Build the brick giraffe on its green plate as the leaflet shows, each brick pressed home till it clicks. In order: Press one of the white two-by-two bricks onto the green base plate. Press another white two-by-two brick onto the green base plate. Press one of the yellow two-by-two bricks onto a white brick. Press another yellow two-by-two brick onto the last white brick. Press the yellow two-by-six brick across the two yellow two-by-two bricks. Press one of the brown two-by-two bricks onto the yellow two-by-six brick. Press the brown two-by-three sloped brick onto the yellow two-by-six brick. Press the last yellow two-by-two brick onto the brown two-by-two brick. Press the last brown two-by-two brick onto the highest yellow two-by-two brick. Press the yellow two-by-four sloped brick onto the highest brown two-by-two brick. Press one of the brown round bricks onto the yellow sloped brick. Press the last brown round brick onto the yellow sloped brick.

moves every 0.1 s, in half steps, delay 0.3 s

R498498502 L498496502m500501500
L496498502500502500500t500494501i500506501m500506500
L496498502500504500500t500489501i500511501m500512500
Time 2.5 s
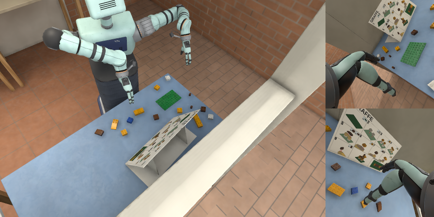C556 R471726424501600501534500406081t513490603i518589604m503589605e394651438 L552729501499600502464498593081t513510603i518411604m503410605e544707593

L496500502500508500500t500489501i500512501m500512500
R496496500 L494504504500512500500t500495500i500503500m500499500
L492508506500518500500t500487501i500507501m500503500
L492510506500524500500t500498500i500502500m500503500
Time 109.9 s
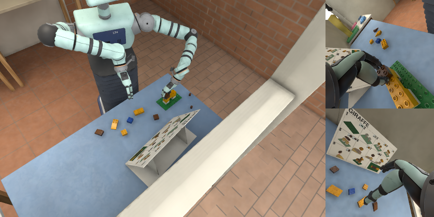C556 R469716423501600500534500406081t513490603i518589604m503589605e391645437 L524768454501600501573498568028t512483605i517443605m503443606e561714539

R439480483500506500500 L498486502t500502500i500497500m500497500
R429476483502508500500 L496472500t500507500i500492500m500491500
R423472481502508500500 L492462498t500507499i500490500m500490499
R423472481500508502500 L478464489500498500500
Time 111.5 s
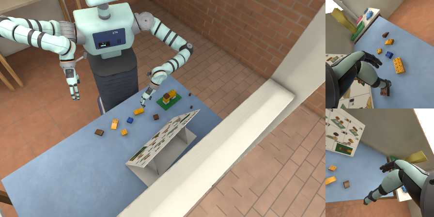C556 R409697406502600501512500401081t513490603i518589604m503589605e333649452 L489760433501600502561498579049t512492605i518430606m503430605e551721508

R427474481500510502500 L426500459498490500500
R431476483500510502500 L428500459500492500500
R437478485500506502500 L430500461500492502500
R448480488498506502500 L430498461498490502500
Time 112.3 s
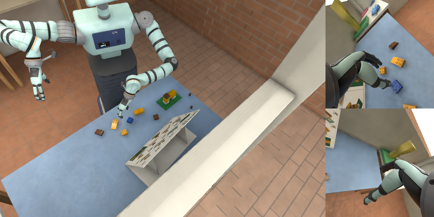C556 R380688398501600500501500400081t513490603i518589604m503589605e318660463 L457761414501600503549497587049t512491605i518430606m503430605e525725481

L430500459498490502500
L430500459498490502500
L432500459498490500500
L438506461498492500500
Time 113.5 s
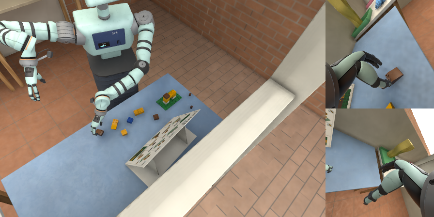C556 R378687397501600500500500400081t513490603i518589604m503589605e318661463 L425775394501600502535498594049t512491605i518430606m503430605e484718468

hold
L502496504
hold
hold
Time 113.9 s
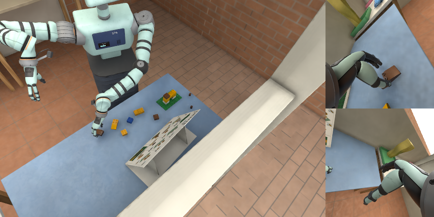C556 R378687397501600501500501400081t513490603i518589604m503589605e318661463 L425778394501600502535498594049t512491605i518430606m503430605e484718468

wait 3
R502494506 L504494504
hold
R502494504 L504496504
hold
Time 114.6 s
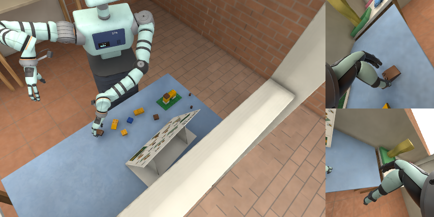C556 R378687397501600501500501400081t513490603i518589604m503589605e318661463 L425778394501600502535498594049t512491605i518430606m503430605e484718468

hold
R502496504 L500500504
L500504504e492494500
L500508506
L500512506e488498500
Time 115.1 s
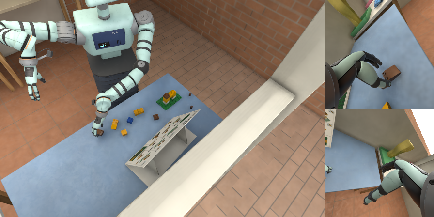C556 R378687397501600501500501400081t513490603i518589604m503589605e318661463 L425778394501600502535498594049t512491605i518430606m503430605e484718468

L498518506500498500500
L498516506e484500501
L498510506
L500504502
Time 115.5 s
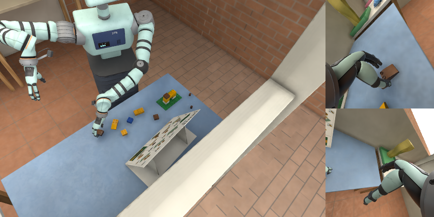C556 R378687397501600500500500400081t513490603i518589604m503589605e318661463 L425781394501600502535498594049t512491605i518430606m503430605e483718468

Le492496500
L502498504
hold
hold
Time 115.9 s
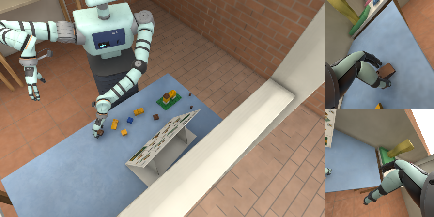C556 R378687397501600501500501400081t513490603i518589604m503589605e318661463 L424784395501600502534498594049t512491605i518430606m503430605e481717468

Lt501498500i500502500m500503500
Lt501496500i500505500m500505500
Lm500505500
Lt500496500i500505500m500505500
Lt500496500i500506500m500505500
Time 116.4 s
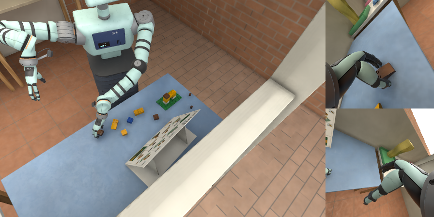C556 R378687397501600500500500400081t513490603i518589604m503589605e318661463 L424784395501600502534498594047t512491605i518431606m503432605e481717467

Lt500496500m500505500
Lt500496500i500506500m500505500
Lt500495500i500506500m500505500
Lt500495500i500506500m500505500
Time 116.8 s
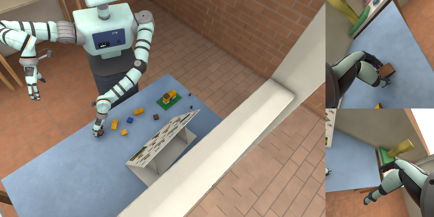C556 R378687397501600501500500400081t513490603i518589604m503589605e318661463 L424784395501600502534498594035t513486605i518438606m503438605e481717467

Lt500500499i500501500m500503500
Lt500492498i500505498m500502499
Lt501485496i500508497m500503498
Lt501480496i500511497m500504498
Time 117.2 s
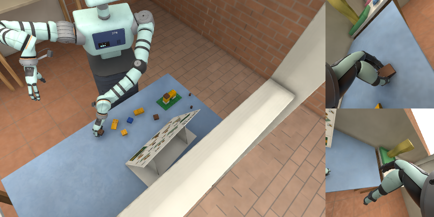C556 R378687397501600500500500400081t513490603i518589604m503589605e318661463 L424784395501600502534498594029t513484605i518443606m503442606e481717467

Lt501482496m500505498
hold
hold
L502490504
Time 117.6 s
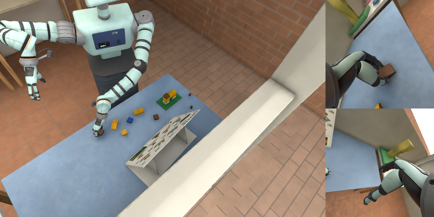C556 R378687397501600501500501400081t513490603i518589604m503589605e318661463 L424784395501600502534498594027t513482604i518443605m503442605e481717467

L502480504
L502468502
L502456504
L506446506
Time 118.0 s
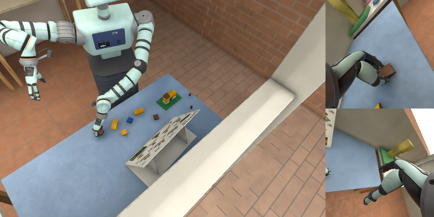C556 R378687397501600501500501400081t513490603i518589604m503589605e318661463 L424783395501600502534498594027t513482604i518443606m503442605e482716467

L512440508500504500500
L525452519500514500500
L541468530500524500500
L553480534502530502500e580486507
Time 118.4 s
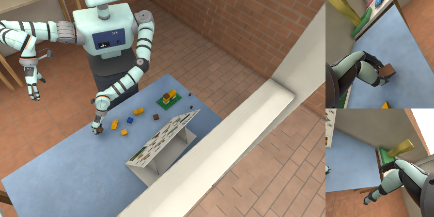C556 R378687397501600501500501400081t513490603i518589604m503589605e318661463 L425773395501600502534498594027t513482604i518443606m503442605e488710465

L559486536502534502500
L560488538502534500500
L560488538502534500500
L560488540502534500500
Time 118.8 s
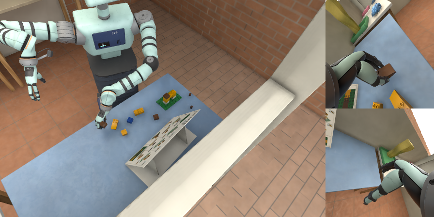C556 R378687397501600501500501400081t513490603i518589604m503589605e318661463 L434767401501600501551499586027t513482604i518443606m503442605e505707467

L558488540500534500500
L558490540502534500500
L560490540502534500500
L560490540502534500500
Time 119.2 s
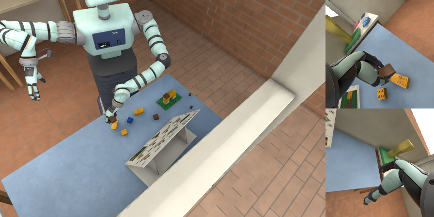C556 R378687397502600501500501400081t513490603i518589604m503589605e318661463 L447765409501600501571499570027t513482604i518443606m503442605e521706472

L558488538502534500500
L558490538502536500500t502484496i499512496m501506498
L560490538502536500500
L560490538502534500500
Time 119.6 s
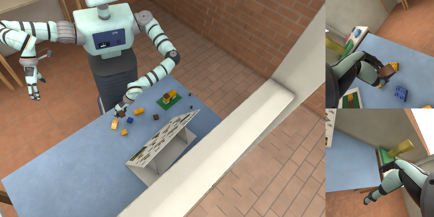C556 R378687397501600501500501400081t513490603i518589604m503589605e318661463 L459763417502600501587498550027t513482604i518443606m503442605e533707480

L558490538502534500500
L558488538500534500500
L561488537500534500500
L561490537502534500500
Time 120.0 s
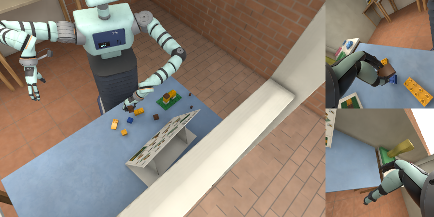C556 R378687397501600501500501400081t513490603i518589604m503589605e318661463 L472760425502600500597498525027t513482604i518444605m504443605e541708487

L558492538502534500500
L558490538502534500500
L558490538502534500500e517484519
L560492538502532500500
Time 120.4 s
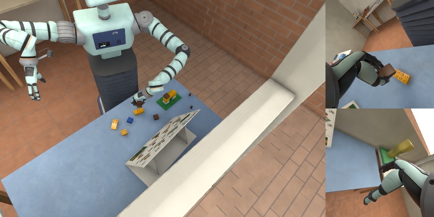C556 R378687397501600500500500400081t513490603i518589604m503589605e318661463 L485758433502600500600498500027t513482604i518444605m504443605e547707494

L562492541502532498500
L568496545502534498500
L572500549502534500500
L576502551500534500500
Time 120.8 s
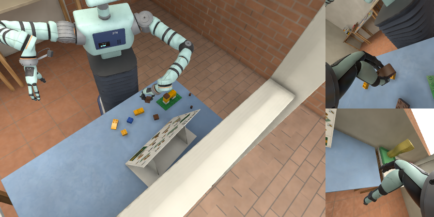C556 R378687397501600500500500400081t513490603i518589604m503589605e318661463 L497757441502600499597498475027t513482604i518444605m504443605e551704499

L576502551500534500500
L576502549502534500500
L572502547502534498500
L562508541502530498500
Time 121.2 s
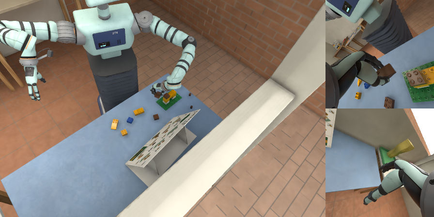C556 R378687397501600501500500400081t513490603i518589604m503589605e318661463 L513757452502600498587498451027t513482604i518444605m504443605e556702507

L551516534502522500500
L531524521502514500500
L514528511
L504524506500502498500
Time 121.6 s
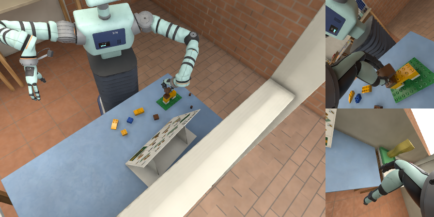C556 R378686397501600500500500400081t513490603i518589604m503589605e318661463 L528758461501600499573498432026t513482604i518444605m504443605e559701513

L500516502
Lt503483496i499511497
hold
hold
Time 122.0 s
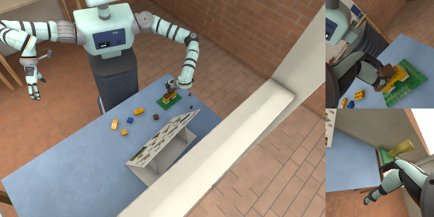C556 R378686397501600501500500400081t513490603i518589604m503589605e318661463 L531764463501600499570498429026t513482604i518444605m504443605e558704513

hold
L500498502
L498498502
hold
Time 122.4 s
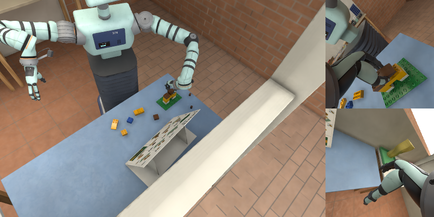C556 R378686397501600500500500400081t513490603i518589604m503589605e318661463 L531765463502600499570498429026t515482604i517443605m504443605e558704513

Lt500483496m500504499
hold
hold
L498500500500502502500
L498502498500504504500
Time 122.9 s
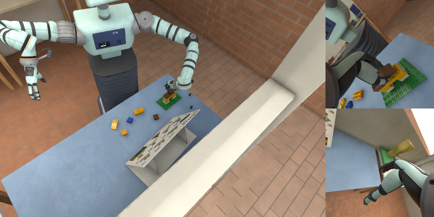C556 R378686397501600500500500400081t513490603i518589604m503589605e318661463 L531765463502600499570498429027t514482604i517443605m504443605e558704513

L498502498500506504500
L496502498498506502500
hold
L500500502
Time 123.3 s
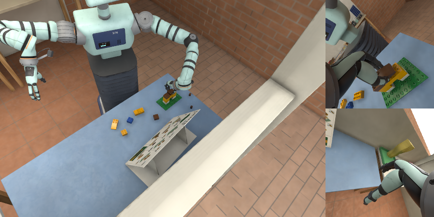C556 R378686397501600500500500400081t513490603i518589604m503589605e318661463 L530765462500600499569500427027t514482604i517443605m504443605e558705512

L500500502
hold
hold
L500498502500498502500
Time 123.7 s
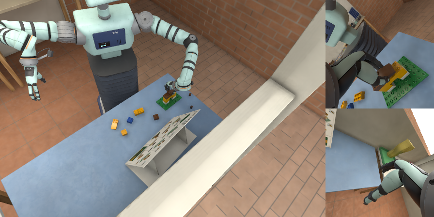C556 R378686397501600500500500400081t513490603i518589604m503589605e318661463 L530766462499600498567499426027t514482604i517443605m504443605e558705512

hold
L500500502500498500500
L500502502
hold
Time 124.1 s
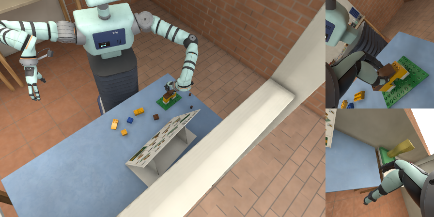C556 R378686397501600500500500400081t513490603i518589604m503589605e318661463 L530766462498600498568500427027t514482604i517443605m504443605e558706512

L498500504
L498502504
L500502502
hold
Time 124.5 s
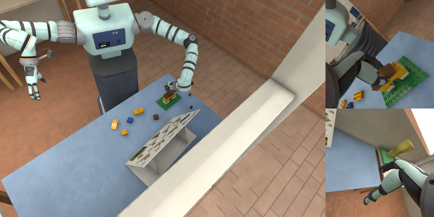C556 R378686397501600500500500400081t513490603i518589604m503589605e318661463 L530767462499600498568500427027t514482604i517443605m504443605e558706512

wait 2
L500504502t501476493i500516495m500507497
L500506502t501475492i500517494m500508497
L500506502t501474492i500518494m500509497
L500508502
L500510502
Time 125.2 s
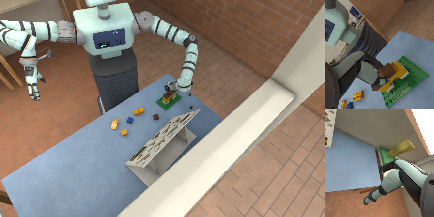C556 R378686397501600500500500400081t513490603i518589604m503589605e318661463 L530767462499600498568500427026t513482604i518444605m504443605e557706512

L502512502
L502512502
L502512502
L502514502
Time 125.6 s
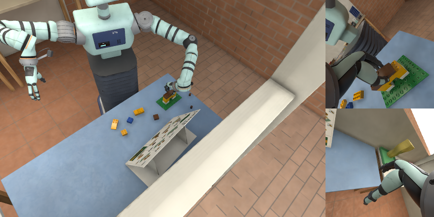C556 R378686398501600500500500400081t513490603i518589604m503589605e318661463 L530768462499600498568500427026t514482604i519444605m503443605e557707512

L502514502
L502516502
L502518502
hold
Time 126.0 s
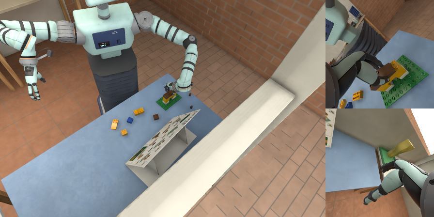C556 R378686398501600500500500400081t513490603i518589604m503589605e318661463 L530768462499600498568500427026t514482604i519444605m503443605e557707512

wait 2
L502512502t501476493i498515495m500507498
L502508502t501478494i499514496m500506498
L502504502t501479494i499513496
L502500502t501480495
L500498502t501481495i499513496
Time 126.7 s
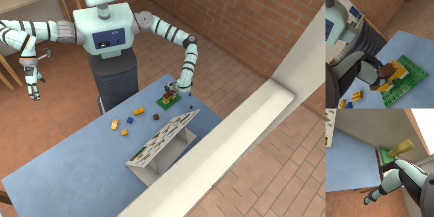C556 R378687398501600500500500400081t513490603i518589604m503589605e318661463 L530769462499600498568500427026t513482604i518444605m503443605e557707512

L500496502
L500494502t501482496i499512497m500506499
L500494504
L500494504
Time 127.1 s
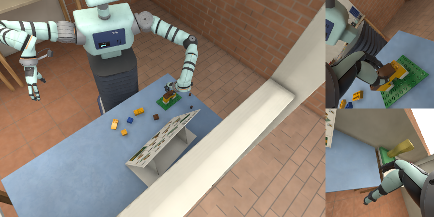C556 R378687397501600501500501400081t513490603i518589604m503589605e318661463 L530768462499600499568500427026t513482604i518443605m503443605e557707512

hold
hold
hold
L500500502
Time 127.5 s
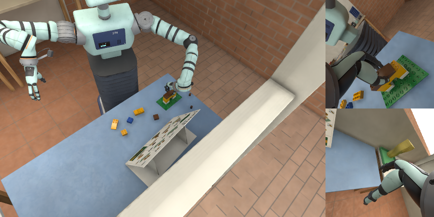C556 R378686397501600500500500400081t513490603i518589604m503589605e318661463 L530768462499600498568500427026t513482605i517443606m503443606e558706512

L498502502
L498502502
hold
hold
Lt500491499i500506499m500503499
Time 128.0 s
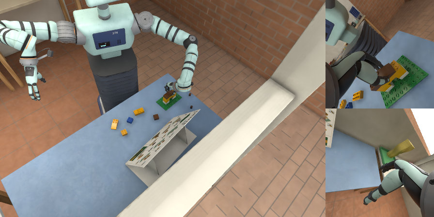C556 R378686397501600500500500400081t513490603i518589604m503589605e318661463 L530768462498600498568500427026t513482605i517443605m503443605e557707512

Lt500499500i500499500m500500501
Lt500501500m500499500
Lt500501500i500498500m500498500
Lt500502500i500498500m500498500
Lt500502500i500497500m500497500
Lt500507500i500491500m500491500
Li500490499m500490499
hold
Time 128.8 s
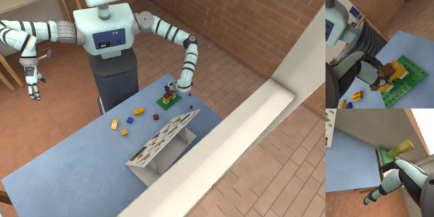C556 R378686397501600501500500400081t513490603i518589604m503589605e318661463 L530768462498600499568500427032t513485605i517441606m503441606e557707512

Li500496500
Lt500500499
hold
Lm501500500
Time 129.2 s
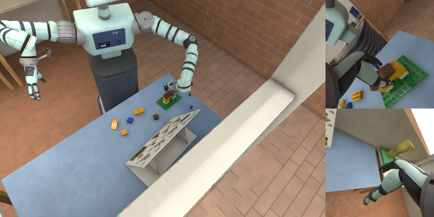C556 R378686397501600500500500400081t513490603i518589604m503589605e318661463 L530768462498600499568500427047t513491605i517431605m503431605e557707512

hold
L500494502
L500488502
L500476502
L500464502
L496456498500498500500
